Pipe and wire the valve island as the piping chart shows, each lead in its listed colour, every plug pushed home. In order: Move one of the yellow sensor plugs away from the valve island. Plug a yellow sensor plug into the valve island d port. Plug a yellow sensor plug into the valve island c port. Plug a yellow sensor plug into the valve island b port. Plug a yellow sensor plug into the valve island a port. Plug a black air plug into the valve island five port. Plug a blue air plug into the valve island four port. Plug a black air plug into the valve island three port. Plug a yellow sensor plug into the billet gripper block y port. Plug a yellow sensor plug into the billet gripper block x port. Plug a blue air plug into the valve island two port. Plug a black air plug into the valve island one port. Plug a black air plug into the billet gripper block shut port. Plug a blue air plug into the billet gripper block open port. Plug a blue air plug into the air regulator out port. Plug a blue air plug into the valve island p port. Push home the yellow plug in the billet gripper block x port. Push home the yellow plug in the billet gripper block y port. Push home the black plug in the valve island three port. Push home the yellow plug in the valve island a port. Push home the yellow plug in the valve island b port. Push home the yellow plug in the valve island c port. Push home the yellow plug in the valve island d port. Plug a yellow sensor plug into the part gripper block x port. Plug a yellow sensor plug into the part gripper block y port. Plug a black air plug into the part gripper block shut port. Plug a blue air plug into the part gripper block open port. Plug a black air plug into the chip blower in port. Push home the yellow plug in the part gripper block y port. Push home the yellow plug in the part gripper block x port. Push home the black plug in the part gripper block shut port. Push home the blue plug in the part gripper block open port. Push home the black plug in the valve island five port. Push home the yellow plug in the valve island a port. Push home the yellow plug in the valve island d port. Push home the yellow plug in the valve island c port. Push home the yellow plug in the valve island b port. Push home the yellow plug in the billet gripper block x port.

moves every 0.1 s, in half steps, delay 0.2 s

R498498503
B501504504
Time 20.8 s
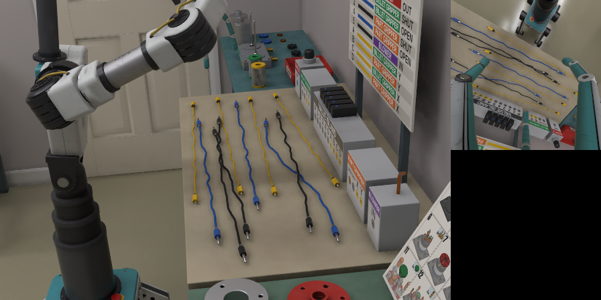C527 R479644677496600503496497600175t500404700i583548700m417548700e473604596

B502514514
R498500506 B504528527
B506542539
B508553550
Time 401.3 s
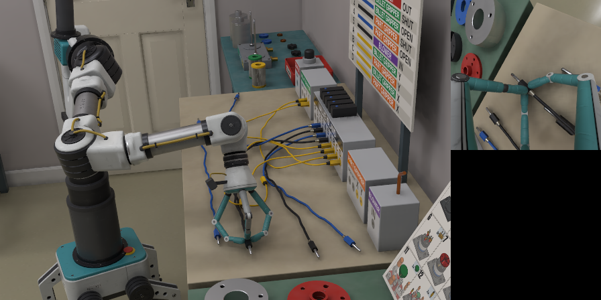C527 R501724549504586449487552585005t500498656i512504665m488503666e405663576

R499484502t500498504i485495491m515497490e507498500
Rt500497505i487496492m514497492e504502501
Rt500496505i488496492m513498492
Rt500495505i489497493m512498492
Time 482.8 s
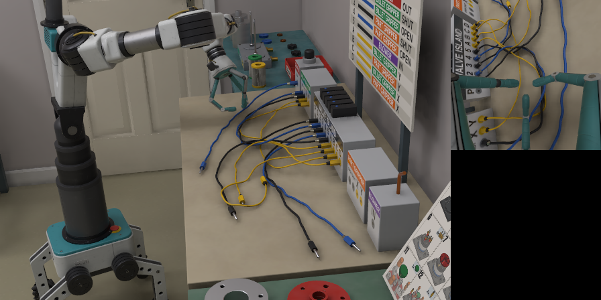C527 R503709716529579446449561561030t500479667i519511667m482511667e471622672

R454506407512540501500
R453510408510540499500
R453510408511540498500
R451512407511542498500e429534404
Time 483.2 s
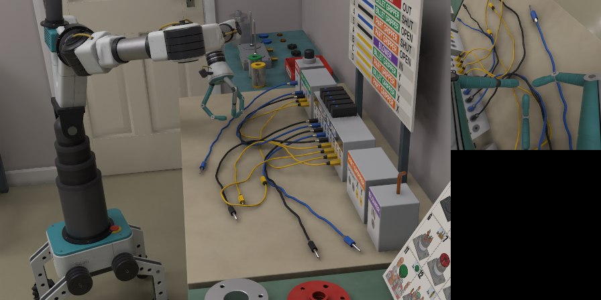C527 R494711699514583447465555576030t500479667i519511667m482511667e463627656

R452512406511542498500
R452514406511540498500
R455514410511540498500
R458514419510536499500
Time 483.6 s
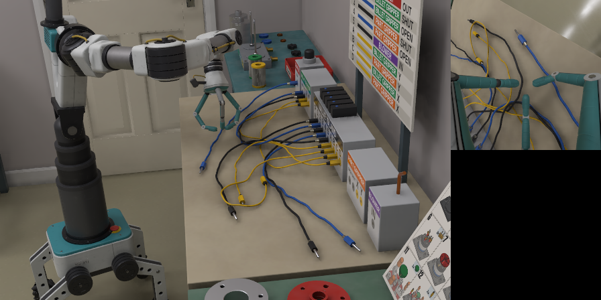C527 R485713683502587451486549586030t500479667i519511667m482511667e451633639

R463510429508532498500
R471506447506524499500
R478504464503516499500
R488500482
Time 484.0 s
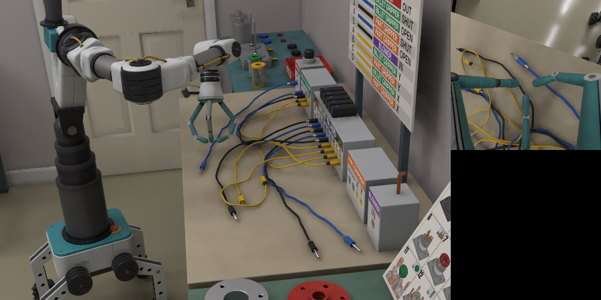C527 R477717668493590458506543590030t500479667i519511667m482511667e436641625

R494498494500504500500
hold
hold
R497498501
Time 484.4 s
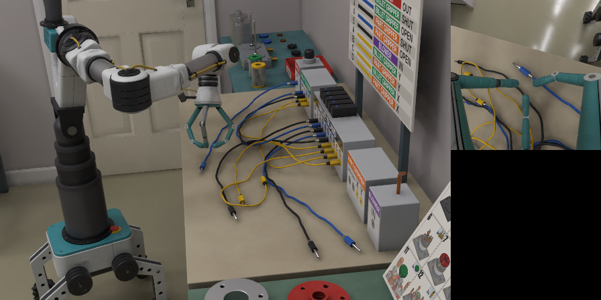C527 R474718663490591460513541590030t500479667i519511667m482511667e431644622

hold
hold
R493502493503500499500
R487510484508500498500
R478520468517502497500
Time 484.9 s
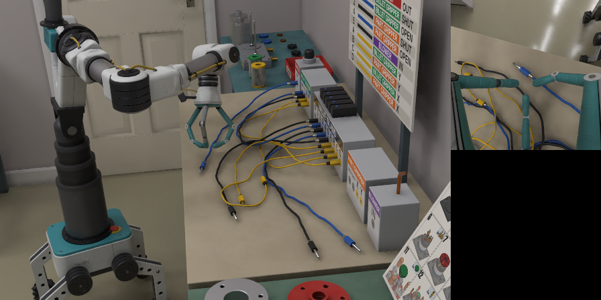C527 R474718663490591460513541590030t500479667i519511667m482511667e430644622

R473528458522504496500t500502500i498499500m502499500
R475534459522504496500t500502499i497499499m503499499
R481534468517502497500t500506497i492496496m508496496
R487532484t500501500i499499500m501499500
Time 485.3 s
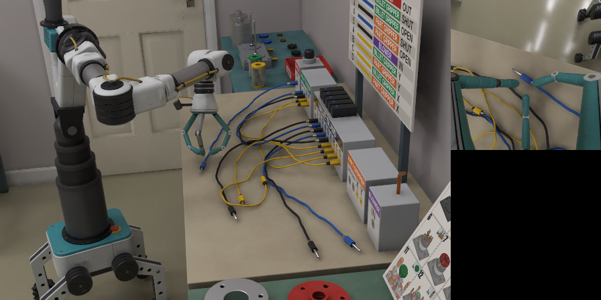C527 R471722658491595469515532594028t500480667i518510667m482510667e420650617

R489526495500500500500t500504499i495497498m505497498
R491518503490502501500t500498503i503502503m496502503
R494510506482502502500
R497504508473502504500i504502502m496502502
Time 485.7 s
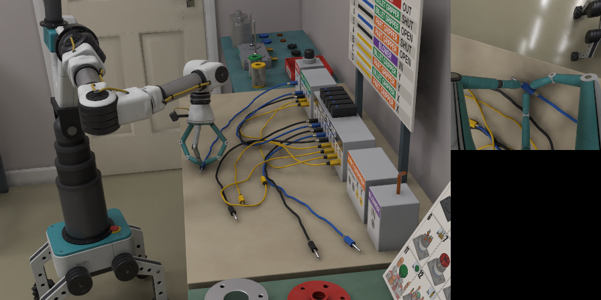C527 R469728655491596474516527595018t500483666i513508665m487507665e411655614

R500502507467502507500t500499500
R500502507468502505500
R501504506473502504500
R498508503483502503500
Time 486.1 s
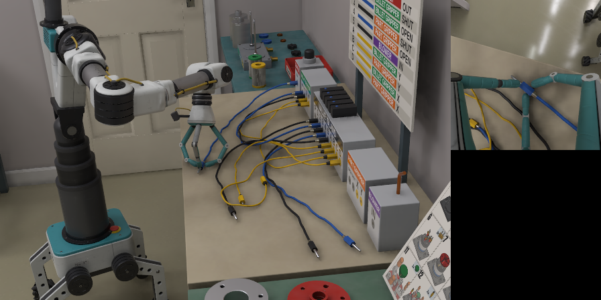C527 R468729655488590459516543589024t500481668i516509667m484509667e420650617

R497508501
R497508501i500504502m500503502
hold
Ri500506503m499505503
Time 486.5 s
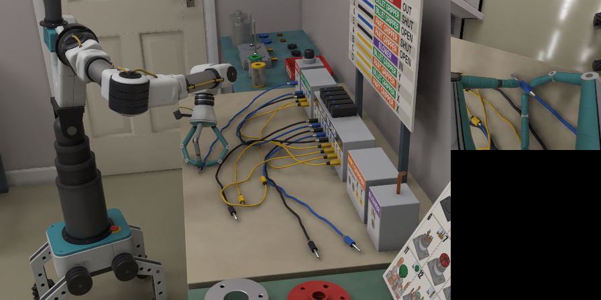C527 R468729655487586451516551584023t500481668i517506666m484506666e430646622

Ri500507503m499506503
Ri500508504m499506504
Rt500503500i497504503m502504503
Rt500502499i498503501m502502501
Rt500509495i490498496m510497496
